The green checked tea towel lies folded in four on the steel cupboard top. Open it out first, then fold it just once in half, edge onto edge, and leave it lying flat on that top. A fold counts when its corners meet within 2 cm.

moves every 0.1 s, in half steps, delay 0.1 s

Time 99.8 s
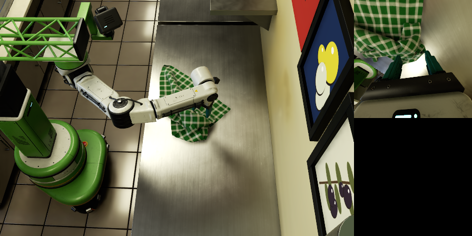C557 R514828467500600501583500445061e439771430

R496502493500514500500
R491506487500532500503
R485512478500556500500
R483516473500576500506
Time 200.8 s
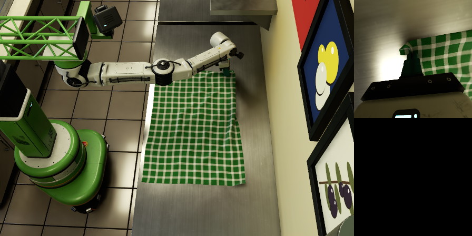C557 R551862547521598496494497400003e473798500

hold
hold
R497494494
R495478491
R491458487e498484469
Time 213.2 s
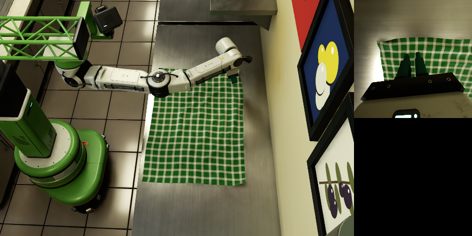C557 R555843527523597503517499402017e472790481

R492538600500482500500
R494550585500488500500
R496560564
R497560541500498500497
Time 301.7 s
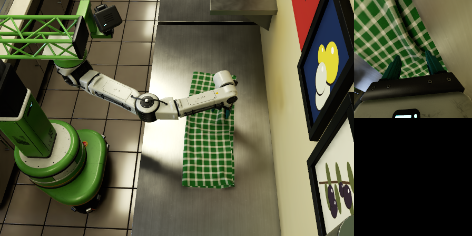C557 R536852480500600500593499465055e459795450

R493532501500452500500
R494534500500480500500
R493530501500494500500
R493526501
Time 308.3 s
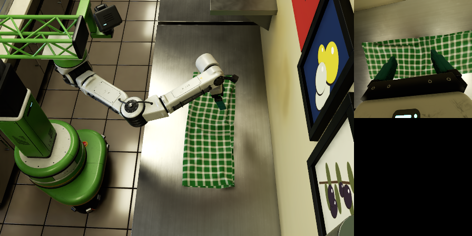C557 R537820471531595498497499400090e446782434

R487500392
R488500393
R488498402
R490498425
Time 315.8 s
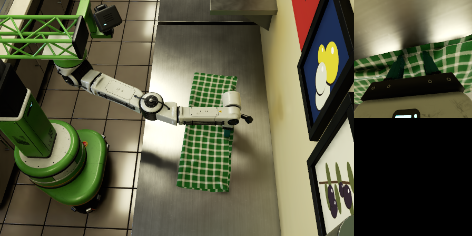C557 R545863463501600501480501402054e463800456

R502504514500500500513
R502504514
R502504514500500500514
R502504514
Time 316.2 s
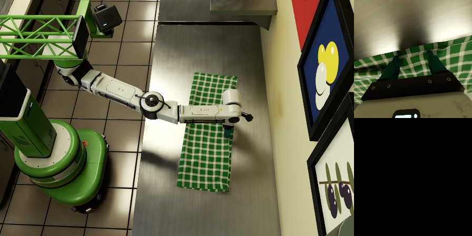C557 R545863466501600501480501402075e463800458

R502504514500500500514
R501504513
R501504513
R502504514
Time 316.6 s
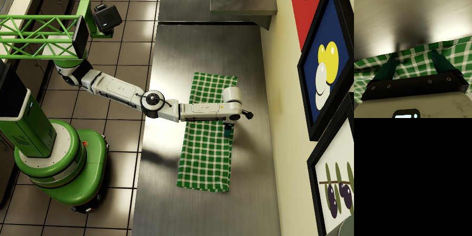C557 R546863468501600500480500402093e464800459

R502504514
hold
hold
hold
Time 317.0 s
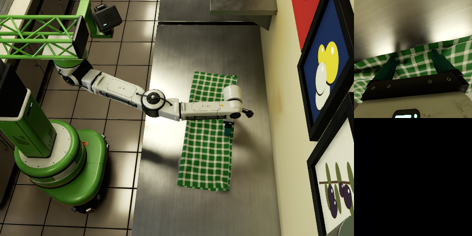C557 R546863470501600500480500402093e464800460

R500492503
R500478506501500499497
R500456514502500496500
R498438524499500493493
R498430545498500486500
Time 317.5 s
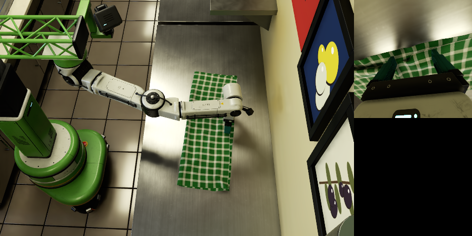C557 R546857472502600501480501402093e463796457

R498430562496500479491
R497446558498500480500
R497462541500500486500
R498482521
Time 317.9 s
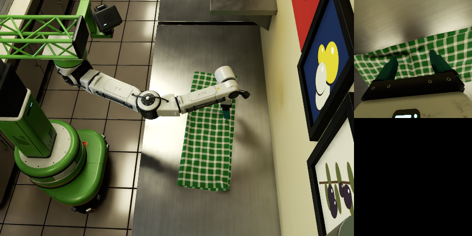C557 R546844483516599498480501402084e460791452

hold
R500498503500500500500
hold
R500500500
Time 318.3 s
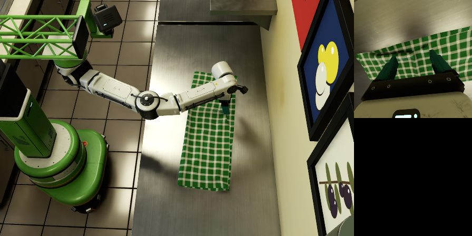C557 R546842485517598499480502402084e460791452

R503502509
R506502524499496499500e508508514
R511502550497494497500
R517506577497490497500
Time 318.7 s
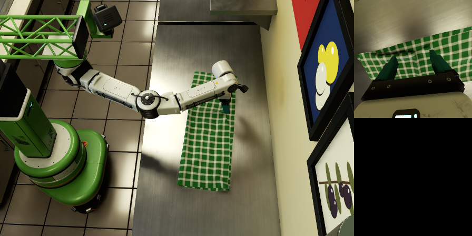C557 R547843489518598498482502402084e462792455

R524506596499488496497
R525508603497488494500
R523508601497488494500
R523506601497488494500
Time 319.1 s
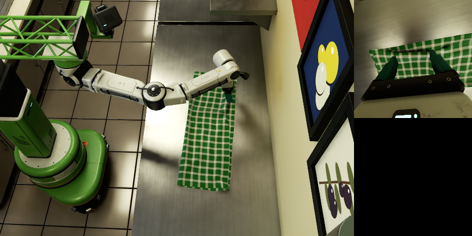C557 R551844508521598498490500401081e468792470

R520506586497490494500
R513504564499492496500
R509502536
R504500516499498499500
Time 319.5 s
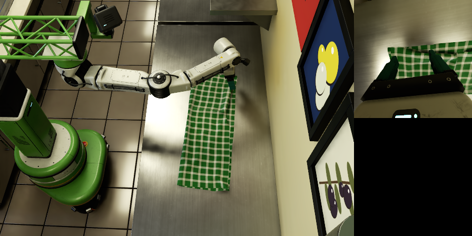C557 R555846525524597499497499400081e471792481

hold
hold
hold
R507516496501502501497
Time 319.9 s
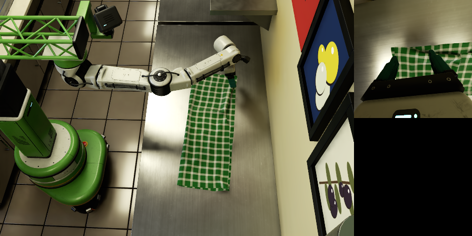C557 R555846526524597498497499400081e472792482

R516536493504504502500
R520554492504506502500
R520560492504508502500
R514552495503506500497
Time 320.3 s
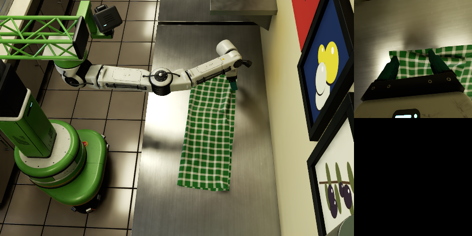C557 R558854524523597500494501400078e472797486

R506540497
R501524499
R500518500500500500506
R500508500
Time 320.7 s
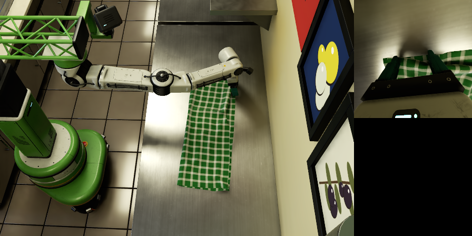C557 R560862524523597500492502400075e472800488

hold
hold
R500504500500500500505
R500504503
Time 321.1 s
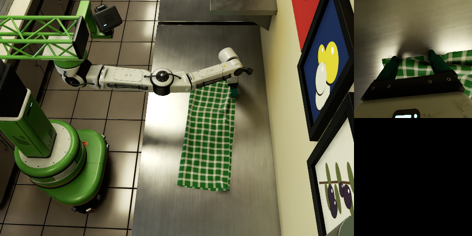C557 R560862524523597500492502400085e472800488

R500504506500500500506
R500504506
R500504506
R501504507
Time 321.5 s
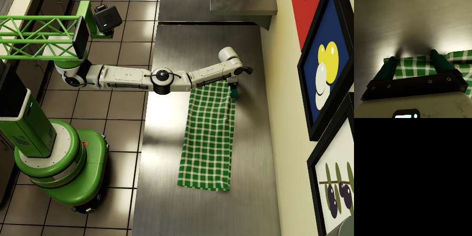C557 R560862525523597499492501400092e472800489

R500504508
R500504506
hold
hold
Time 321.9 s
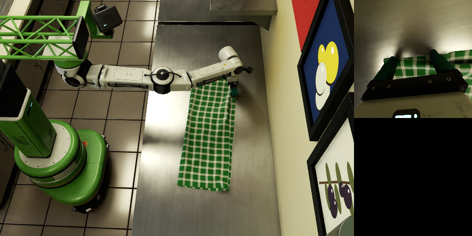C557 R560862526523597499492501400092e472800490

R499494501
R497480500
R495454491
R488434481
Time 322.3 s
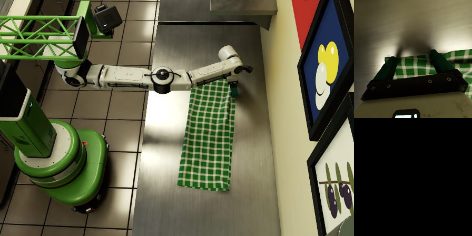C557 R559859526523597500492501400092e472798488

R479422465499498499500
R469424455497498497500
R472438458
R480458472497498500500
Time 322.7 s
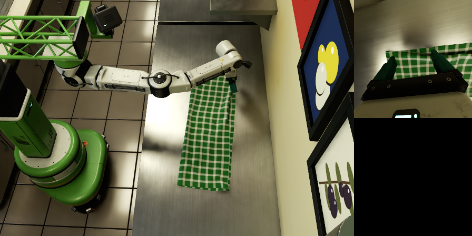C557 R555844518525597499493500400092e470790474

R491478487499498501500
hold
hold
hold
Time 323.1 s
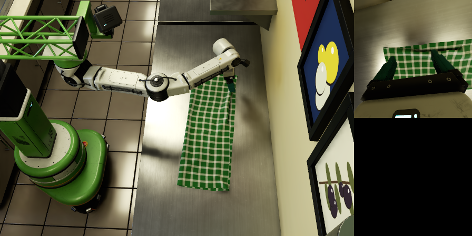C557 R553840516524597498494500400092e469789473

R508520506501504501494
R519546512503508503484
R531572518503510503500
R533584518503510503500
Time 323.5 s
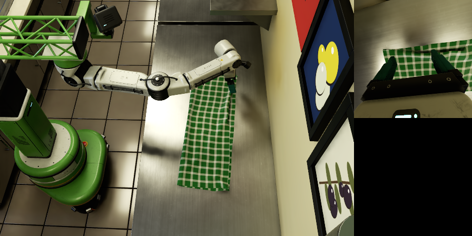C557 R556846517523597499490501400089e471793479

R525574515503508503500
R512554508
R503534503
R500522500499500499505
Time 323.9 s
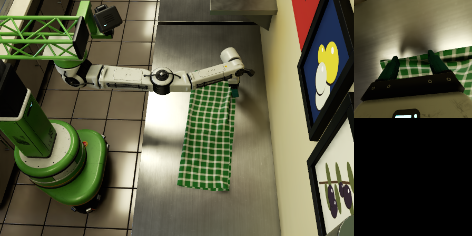C557 R560860520521598499485502401076e472799488

R499512501
hold
R500504500
R500504500501500501506
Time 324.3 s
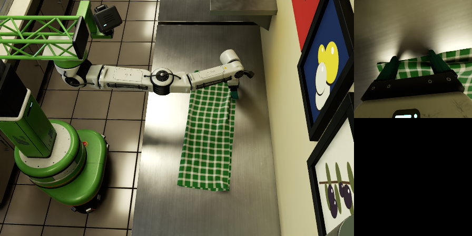C557 R560862520521598498486501401081e472799488

R500504503
R500504506
R500504506
R500504506
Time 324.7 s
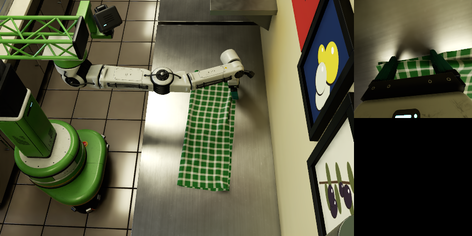C557 R560862521521598498486501401087e472799490

hold
R500504503
hold
hold
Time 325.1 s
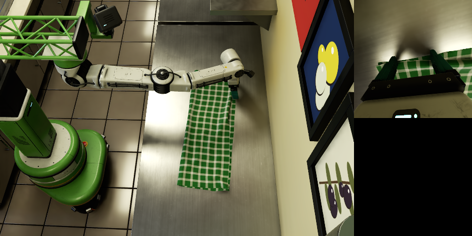C557 R560862521521598498486501401087e472799490

R499494501
R500482500
R497464491
R492448480500500497500
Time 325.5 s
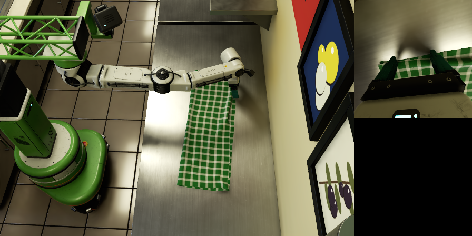C557 R560859521520598499486502401087e472797489

R483438458
R475436441499498499503
R470436430499496499500
R469438428499496499505e476482416
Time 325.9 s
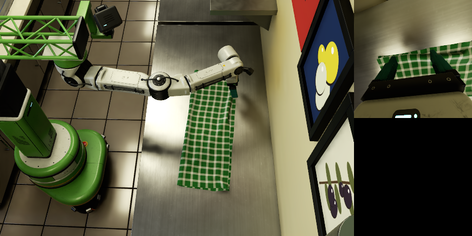C557 R556845510523597498487501401087e469791472

R470440427499496499500e473484424
R471444431499496499500e474478434
R476456445
R484472465500498500500
